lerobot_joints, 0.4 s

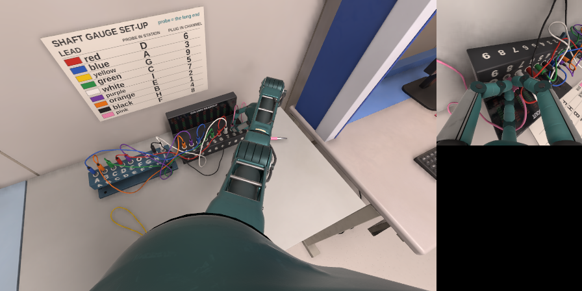R joints 30 51 49 3 -94 -103, 608 -186 944, 26 61 -75, 15 74 66, 4, tips 0 -3 147, 12 7 152, -12 7 152. Torso joints 704. Base. Camera 99 -14 1587, 55 -11 -83, -20 -98 0
{"j1.pos": 29.9, "j2.pos": 51.1, "j3.pos": 48.9, "j4.pos": 2.6, "j5.pos": -94.5, "j6.pos": -103.0, "grip.pos": 3, "thumb_x.pos": 0.0, "thumb_y.pos": -2.8, "thumb_z.pos": 146.7, "index_x.pos": 11.9, "index_y.pos": 6.9, "index_z.pos": 151.9, "middle_x.pos": -12.0, "middle_y.pos": 6.9, "middle_z.pos": 152.5, "t1.pos": 704.2, "forward.pos": 0.0, "left.pos": 0.0, "turn_left.pos": 0.0}

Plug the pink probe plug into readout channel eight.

{"j1.pos": 26.4, "j2.pos": 51.4, "j3.pos": 51.6, "j4.pos": -6.0, "j5.pos": -97.9, "j6.pos": -100.7, "grip.pos": 7, "thumb_x.pos": 0.0, "thumb_y.pos": -5.9, "thumb_z.pos": 146.7, "index_x.pos": 15.2, "index_y.pos": 8.6, "index_z.pos": 151.2, "middle_x.pos": -13.7, "middle_y.pos": 8.3, "middle_z.pos": 151.7, "t1.pos": 704.2, "forward.pos": 0.1, "left.pos": 0.0, "turn_left.pos": 0.0}
